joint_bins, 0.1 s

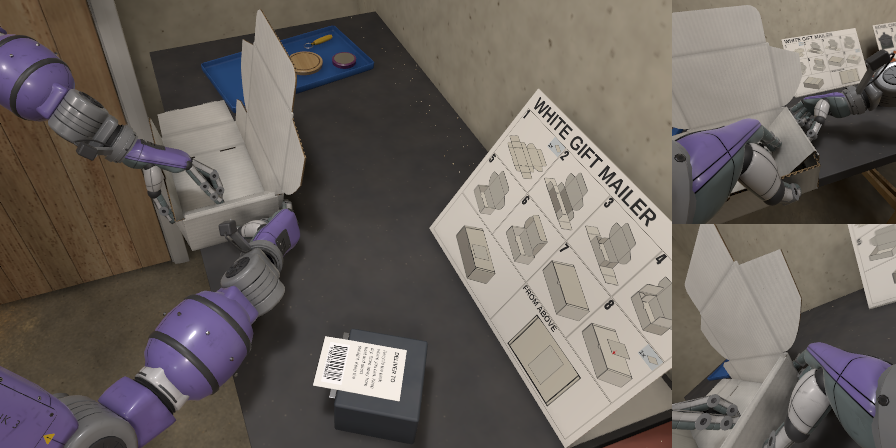R joints 37 16 -25 84 70 -38 22, 527 18 863, -4 90 -43, 100 2 -5, 65, tips 11 -6 123, 14 105 123, 7 43 75, -10 40 66. L joints 82 58 -97 120 21 -34 88, 430 87 875, -3 -42 -91, -97 21 -7, 68, tips 19 -24 125, 18 -107 123, 4 -107 123, -12 -107 122. Torso joints 469. Base. Camera 242 -649 1615, 38 56 -74, 82 -57 0

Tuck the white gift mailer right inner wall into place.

127 128 128 130 126 129 129 139 128 128 128 129 127 128 128 128 128 128 128 128 127 126 129 128 127 126 129 148 128 128 128 130 128 128 128 131 129 128 128 128 128 128 128 128
